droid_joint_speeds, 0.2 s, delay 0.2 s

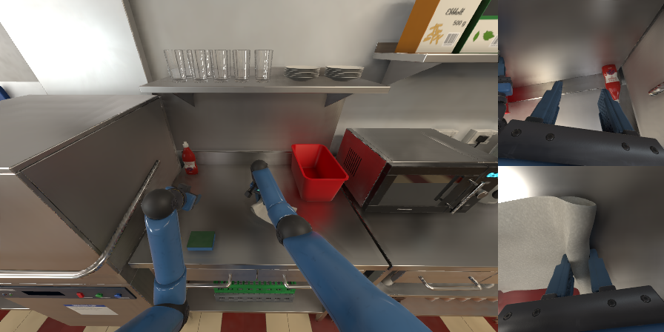R joints -16 60 37 -6 -95 46, 723 -60 16, 7 -10 -99, 51 86 -5, 26. L joints 2 23 137 0 -110 -21, 570 230 207, 77 2 -64, 21 94 28, 56. Torso joints 620. Camera 118 1 664, 82 1 -58, 1 -100 0

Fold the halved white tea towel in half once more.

[0.02, -0.09, 0.18, 0.00, -0.09, -0.03, 0.86, 0.00, 0.00, 0.00, 0.00, 0.00, 0.00, 0.40, 0.000]
